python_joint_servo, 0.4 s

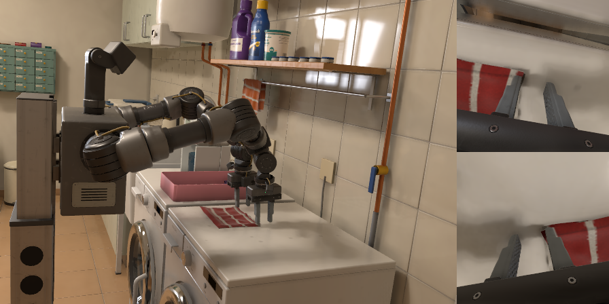R joints 110 2 -126 75 -59 24 74, 622 -88 874, 9 0 -100, -100 -1 -9, 36. L joints 110 4 -124 77 -61 21 74, 615 93 875, 9 0 -100, 100 1 9, 33. Torso joints 636. Base. Camera -46 -1429 1375, 35 92 -18, 94 -34 8
right.servo_j([1.925, 0.040, -2.201, 1.306, -1.030, 0.413, 1.289])
right.gripper.move(0.036)
left.servo_j([1.917, 0.073, -2.158, 1.345, -1.066, 0.374, 1.297])
left.gripper.move(0.033)
torso.move(0.636)
base.move(0.000, 0.000, 0.000)

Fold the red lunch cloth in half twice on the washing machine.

right.servo_j([1.977, 0.050, -2.174, 1.333, -1.078, 0.471, 1.288])
left.servo_j([1.965, 0.087, -2.127, 1.375, -1.108, 0.431, 1.300])
left.gripper.move(0.037)
